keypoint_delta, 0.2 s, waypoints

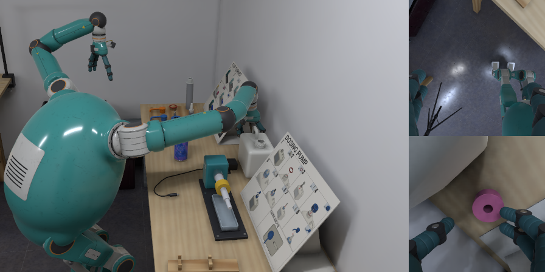R 257 871 1667, 15 99 4, -87 11 48, 59, tips 0 -38 145, 12 38 146, -12 38 147. L -430 665 1833, 0 100 0, 70 0 -71, 126, tips 0 75 145, 12 -74 147, -12 -74 147. Base. Camera 938, 3 46 89, 100 -6 0

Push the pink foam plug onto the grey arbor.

R499513504487506490491498514t500500500i500500500m500500500 L500500500 B500500500
